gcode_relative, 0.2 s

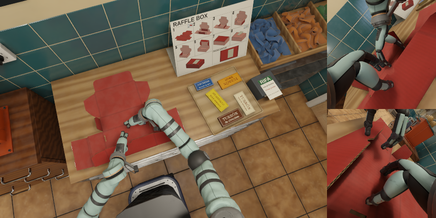R 513 -62 14, 1 1 -100, 16 99 1, 70, tips 12 -2 105, 18 79 106, 3 82 105. L 443 6 57, 28 -10 -96, -91 30 -29, 39, tips 13 -14 105, 17 -66 105, 3 -65 105. Base. Camera 256 -112 1010, 28 -10 -95, -33 -94 1

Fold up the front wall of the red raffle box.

T1 G91 G1 X-1.5 Y0.0 Z0.9 A0.0 B0.0 C0.0 S47.6
T1 M100 (thumb) -0.3 9.6 -0.2
T1 M100 (index) 0.0 -6.6 0.6
T1 M100 (middle) -0.5 -3.5 -0.1
T2 G91 G1 X6.6 Y0.7 Z-8.7 A0.1 B0.1 C0.0 S25.6
